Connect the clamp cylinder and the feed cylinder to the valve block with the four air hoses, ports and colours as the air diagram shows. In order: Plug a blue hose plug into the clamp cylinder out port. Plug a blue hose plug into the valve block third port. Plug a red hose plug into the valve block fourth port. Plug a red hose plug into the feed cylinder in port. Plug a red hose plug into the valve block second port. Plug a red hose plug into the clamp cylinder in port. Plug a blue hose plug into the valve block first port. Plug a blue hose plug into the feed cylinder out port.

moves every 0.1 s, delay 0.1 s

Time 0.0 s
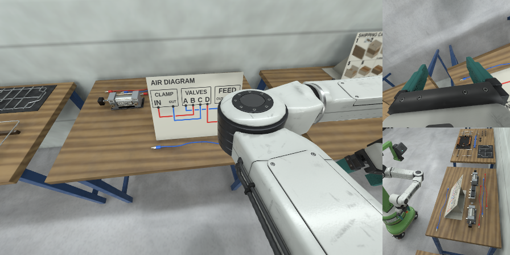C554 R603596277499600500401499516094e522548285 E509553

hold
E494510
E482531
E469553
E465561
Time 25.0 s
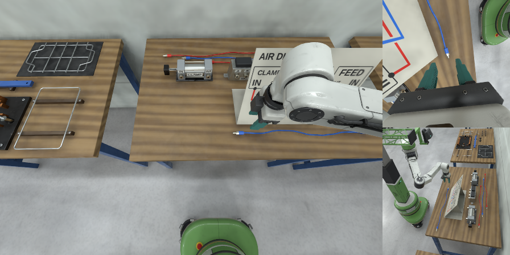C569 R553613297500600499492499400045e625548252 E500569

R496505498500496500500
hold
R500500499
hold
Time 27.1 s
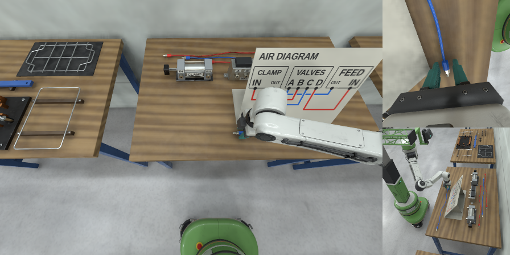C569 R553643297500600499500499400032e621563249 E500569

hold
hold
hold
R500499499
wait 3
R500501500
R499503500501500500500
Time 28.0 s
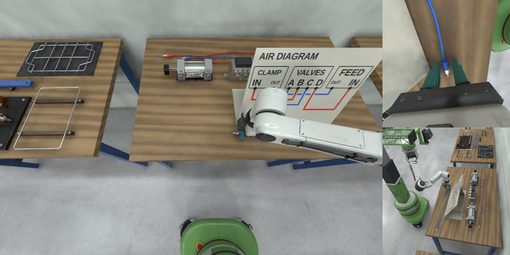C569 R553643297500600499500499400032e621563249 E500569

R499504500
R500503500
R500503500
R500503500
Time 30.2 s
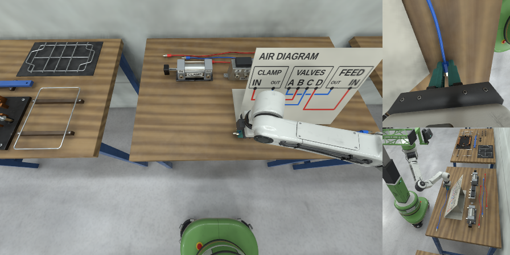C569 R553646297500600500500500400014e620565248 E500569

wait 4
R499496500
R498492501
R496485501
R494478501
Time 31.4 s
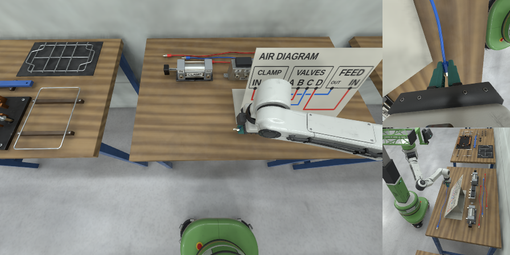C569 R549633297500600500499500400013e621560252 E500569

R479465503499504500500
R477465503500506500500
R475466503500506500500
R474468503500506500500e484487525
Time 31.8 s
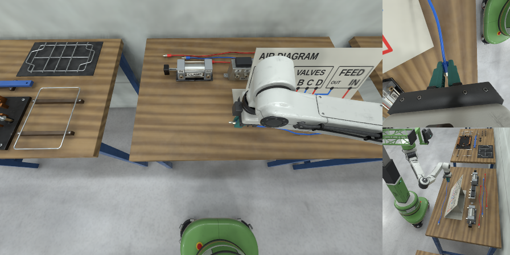C569 R540618298500600500493500400013e617555260 E500569

R472469504500507500500
R471470505500507500500
R470472505500506500500
R469474505500506500500
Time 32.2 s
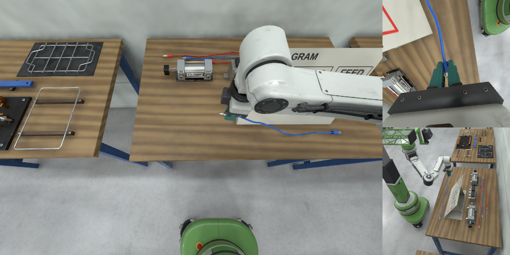C569 R529605300500600500483500401013e610551271 E500569

R467476505500506501500
R467477506500506501500
R466477506500505500500e471479525
R465478506500505500500e470466526
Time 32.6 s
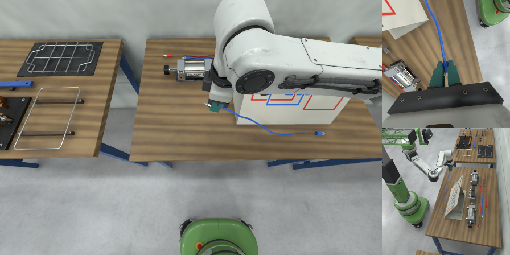C569 R515595302499600500475500403013e598547281 E500569

R463481506500506500500
R462483506500506500500e465482519
R462484506500505500500
R462485506500505501500
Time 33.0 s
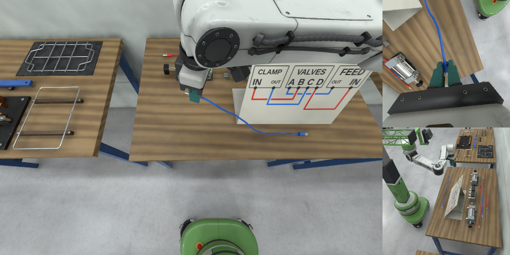C569 R500586305500600499467500406013e585536291 E500569

R462487506500505501500
R463487506500505500500
R468490505500504500500e469490509
R475494503500503500500
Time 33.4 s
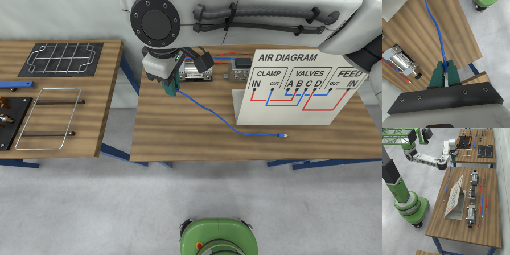C569 R484582308500600499460499408013e569533297 E500569

R484495502
R490496501501502500500
hold
R499500500500500500500
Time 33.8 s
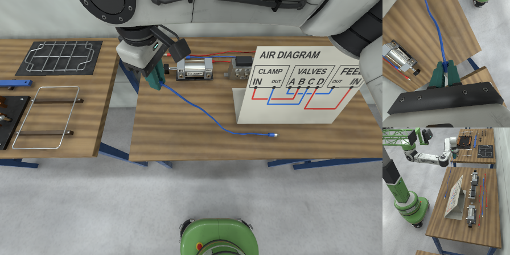C569 R476577309500600500457500410013e561528299 E500569

hold
hold
hold
hold
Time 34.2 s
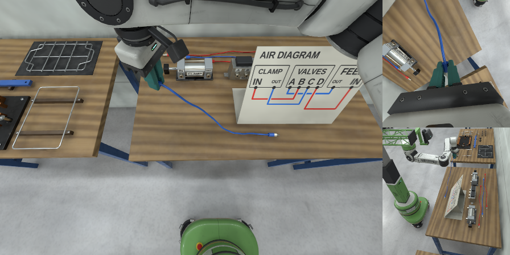C569 R476577309500600500457500410013e561528299 E500569

hold
R500500501
hold
hold
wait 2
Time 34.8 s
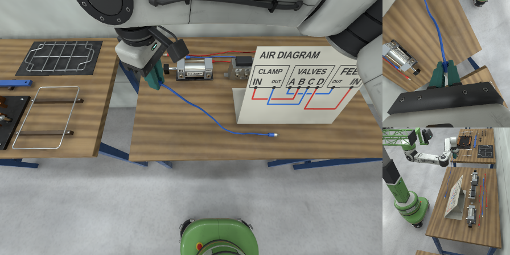C569 R476577309500600500457500410013e561529299 E500569

R498499501500501500500
R495499504500502500500
R489499509500503500500
R483499513500504500500
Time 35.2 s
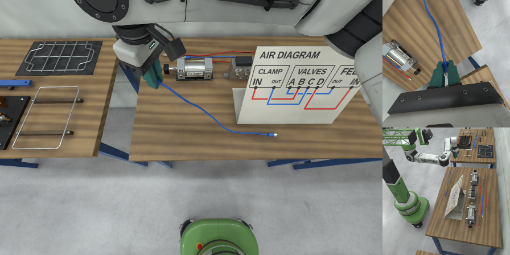C569 R474577311500600499455499411013e560528299 E500569

R476499518500506500500
R472500522500508500500
R471500526501510501500
R474499527501512501500
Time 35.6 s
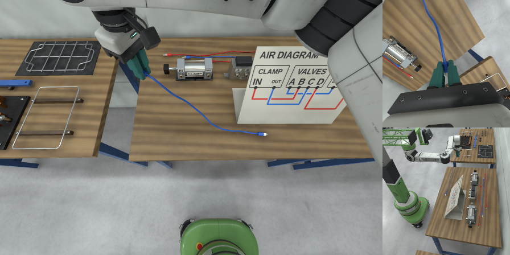C569 R464577319500600499447499415013e549528300 E500569

R484500525501514500500e478495499
R496503520500516500500
R509509515500516500500
R518516512501516501500
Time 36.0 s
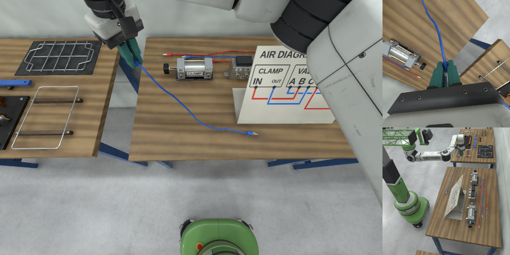C569 R459578329500600499430499428013e540527300 E500569

R525522509501515500500
R529524507500513500500
R530525506499512500500e527514498
R530525505500512500500
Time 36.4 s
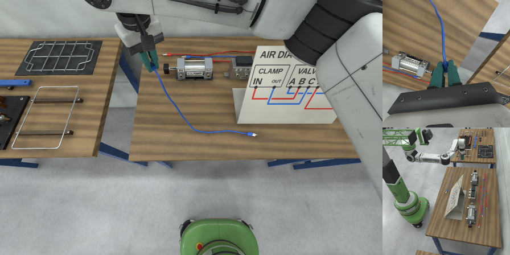C569 R470587332499600500417499444013e548533300 E500569

R529526505500511500500
R529527506500510500500
R529526507500511500500
R529525506500511500500e523513494
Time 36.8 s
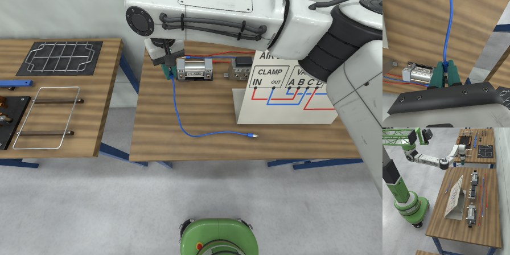C569 R482599335499600500409499459013e559540298 E500569

R529525506500512500500
R530526507500512500500
R529525508500511500500
R528525509500509500500
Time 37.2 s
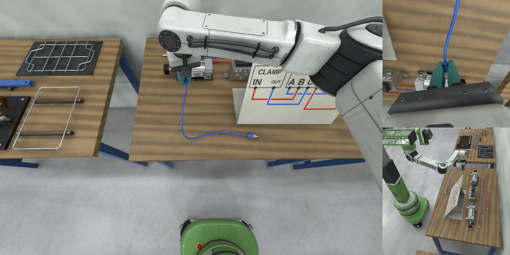C569 R495610338499600500403499475013e568546295 E500569

R528524511500509500500e515510493
R529525513500509499500
R528524514501509500500
R527524513501508500500
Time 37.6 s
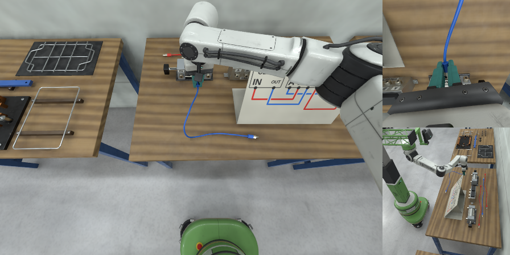C569 R507621343499600500401499488013e575552292 E500569

R523520513500507500500
R518515511500506500500
R511510507500504500500
R507506503501502500500
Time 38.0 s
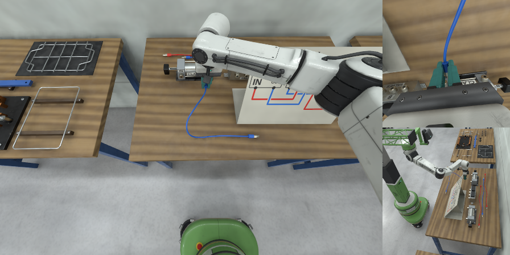C569 R515629348499600500400499498013e577556289 E500569

R503502502
hold
hold
hold
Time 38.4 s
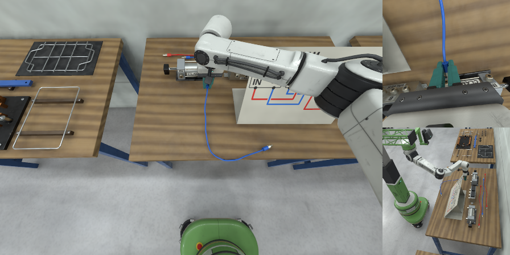C569 R517630348499600501400499499013e578557288 E500569

hold
hold
hold
hold
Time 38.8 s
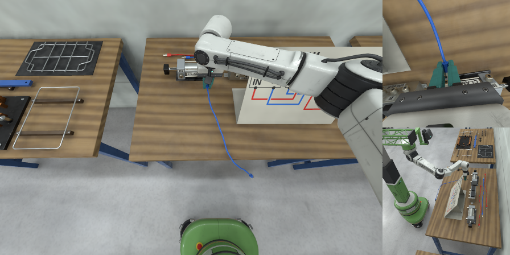C569 R517630348499600501400499499013e578557288 E500569

hold
R500500500500501500500
hold
hold
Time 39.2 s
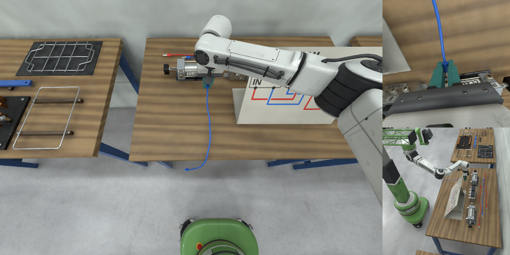C569 R517630348499600501400499500013e578557288 E500569

R500499499
hold
hold
hold
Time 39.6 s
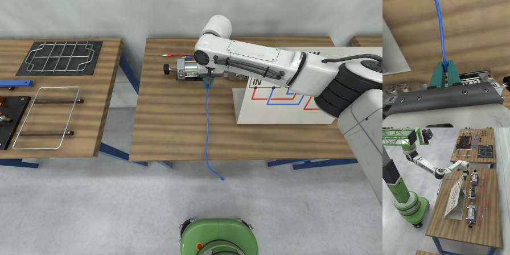C569 R517630348499600501400499500013e578557288 E500569

hold
hold
hold
hold
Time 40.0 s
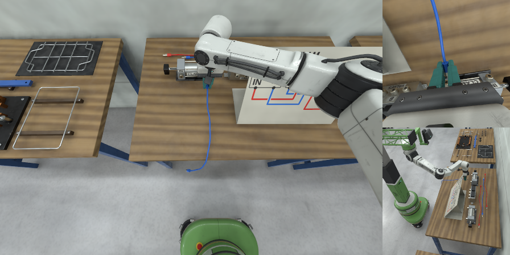C569 R517630348499600501400499500013e578557288 E500569

hold
hold
hold
hold
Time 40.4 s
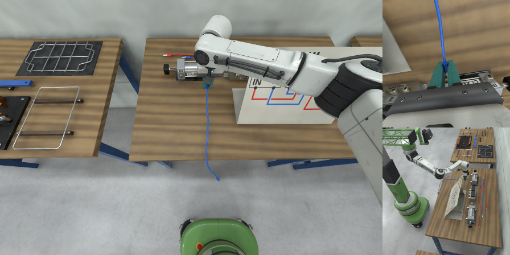C569 R517630348499600501400499500013e578557288 E500569

hold
hold
hold
hold
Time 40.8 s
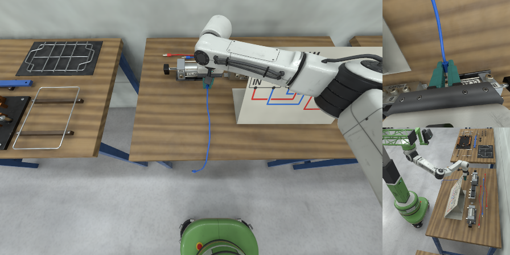C569 R517630348499600501400499500013e578557288 E500569

hold
hold
hold
hold
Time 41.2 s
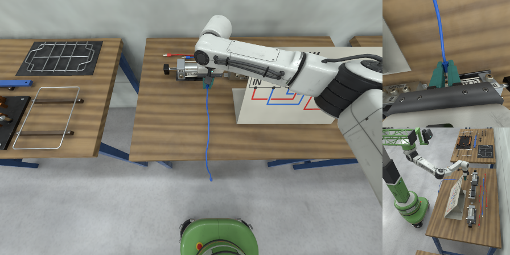C569 R517630348499600501400499500013e578557288 E500569

hold
hold
hold
hold
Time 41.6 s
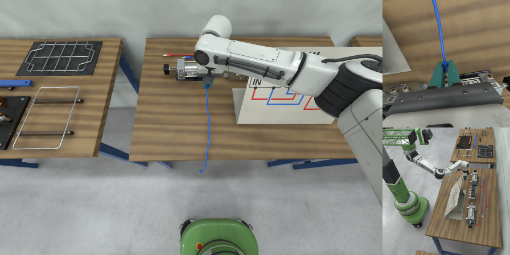C569 R517630348499600501400499500013e578557288 E500569

hold
hold
hold
hold
